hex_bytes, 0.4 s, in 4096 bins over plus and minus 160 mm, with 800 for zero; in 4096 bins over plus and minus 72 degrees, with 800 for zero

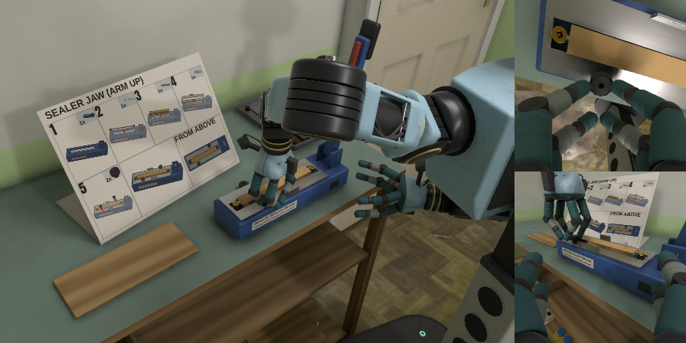R 259 665 803, -98 2 18, 18 -1 98, 112, tips 19 -66 131, 19 66 131, -19 66 131, -19 -66 131. L 57 667 762, 0 100 0, 58 0 81, 19, tips 19 18 131, 19 -17 131, -19 -10 128, -19 7 128. Base. Camera 757, 2 62 79, 100 -4 0

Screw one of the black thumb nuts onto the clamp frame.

80080080080080080000080080080080080080080080080080080080082078C80B7F880AB42F5F800800800800800800800800800800800800800800800
